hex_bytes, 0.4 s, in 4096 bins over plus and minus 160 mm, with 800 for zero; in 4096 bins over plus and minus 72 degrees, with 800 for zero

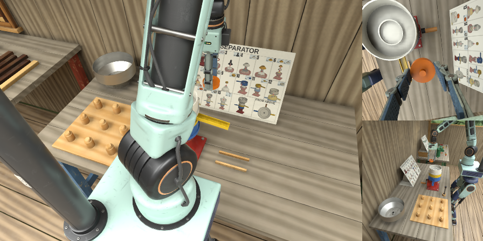R 63 497 640, 1 100 1, 30 -1 96, 55. Base. Camera 815, -5 73 68, 100 7 0

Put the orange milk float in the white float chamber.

BD25C77EE8067FF7A8A8F800800800
